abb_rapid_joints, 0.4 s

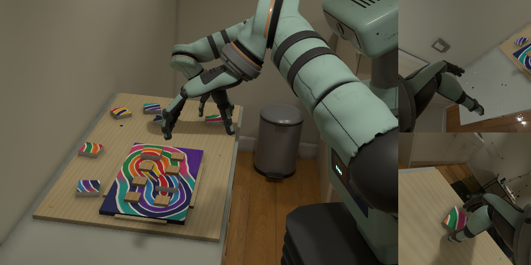R joints 70 110 -82 96 -115 129 -40, 289 -559 900, 0 0 -100, -99 13 0, 67, tips 13 -1 105, 18 79 105, 3 79 105. L joints 131 69 -69 113 134 -116 113, 448 119 1196, 0 0 -100, -100 0 0, 81, tips 13 10 103, 18 -89 104, 3 -90 105. Torso joints 185. Base. Camera 571 834 1565, -15 -88 -46, -99 14 6
T_ROB_R: MoveAbsJ [69.6,110.3,-81.8,95.9,-114.9,129.2,-40.3], vmax, fine, tool0;
T_ROB_R: g_MoveTo 66.7;
T_ROB_R: Set_thumb [12.7,-0.7,104.7];
T_ROB_R: Set_index [18.1,78.6,105.4];
T_ROB_R: Set_middle [3.4,78.7,105.0];
T_ROB_L: MoveAbsJ [130.6,68.8,-69.3,112.5,134.3,-116.4,112.7], vmax, fine, tool0;
T_ROB_L: g_MoveTo 80.6;
T_ROB_L: Set_thumb [12.7,10.3,103.3];
T_ROB_L: Set_index [17.8,-89.0,104.3];
T_ROB_L: Set_middle [3.4,-89.5,105.2];
Set_torso [184.5];
Set_base [0.0,0.0,0.0];

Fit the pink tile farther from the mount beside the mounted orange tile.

T_ROB_R: MoveAbsJ [68.4,109.1,-82.5,95.4,-113.2,125.8,-38.2], vmax, fine, tool0;
T_ROB_R: g_MoveTo 46.5;
T_ROB_R: Set_thumb [12.7,10.6,104.7];
T_ROB_R: Set_index [18.1,66.2,105.4];
T_ROB_R: Set_middle [3.4,66.4,105.0];
Set_base [0.1,0.1,0.0];
